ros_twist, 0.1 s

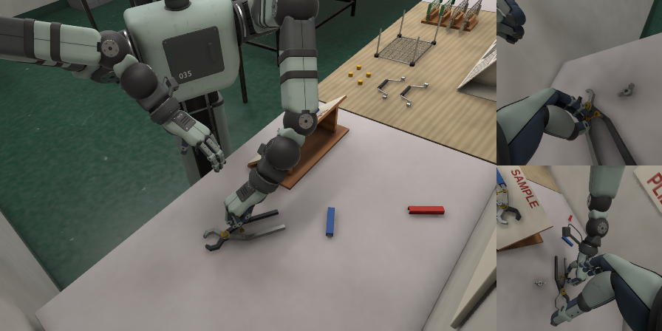R 397 -84 181, 0 0 -100, 76 64 0, 81, tips 13 -10 103, 18 89 104, 3 89 105, -11 90 102. L 494 -50 44, -1 -7 -100, -3 100 -7, 5, tips 12 -30 104, 20 -47 105, 5 -47 105, -8 -36 48. Base. Camera 966 -157 675, -69 21 -69, 39 92 -11

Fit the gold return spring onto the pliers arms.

right_twist: {linear: {x: 0.004, y: -0.001, z: -0.002}, angular: {x: 0.00, y: 0.00, z: 0.00}}
right_gripper: {position: 0.081}
right_thumb: {thumb_x: 0.000, thumb_y: 0.000, thumb_z: 0.000}
right_index: {index_x: 0.000, index_y: 0.000, index_z: 0.000}
right_middle: {middle_x: 0.000, middle_y: 0.000, middle_z: 0.000}
right_ring: {ring_x: 0.000, ring_y: 0.000, ring_z: 0.000}
left_twist: {linear: {x: 0.002, y: 0.001, z: -0.007}, angular: {x: 0.00, y: 0.00, z: 0.00}}
left_gripper: {position: 0.000}
left_thumb: {thumb_x: 0.000, thumb_y: 0.000, thumb_z: 0.000}
left_index: {index_x: 0.000, index_y: 0.000, index_z: 0.000}
left_middle: {middle_x: 0.000, middle_y: 0.000, middle_z: 0.000}
left_ring: {ring_x: 0.000, ring_y: 0.000, ring_z: 0.000}
cmd_vel: {linear: {x: 0.000, y: 0.000}, angular: {z: 0.00}}
